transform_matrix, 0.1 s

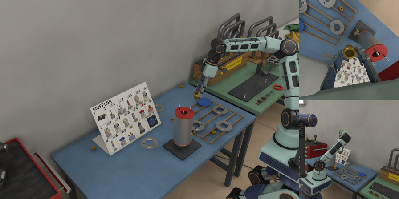R 502 176 328, 17 17 -97, -74 67 -1, 45. Base. Camera -238 1251 1144, 60 -56 -57, -68 -73 0
matrix: -0.653 -0.738 0.170 0.502 -0.717 0.675 0.173 0.176 -0.242 -0.009 -0.970 0.328; gripper: 0.045
base: 0.000 0.000 0.000

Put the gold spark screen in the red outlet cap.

matrix: -0.595 -0.788 0.156 0.495 -0.765 0.615 0.190 0.217 -0.246 -0.007 -0.969 0.358; gripper: 0.042
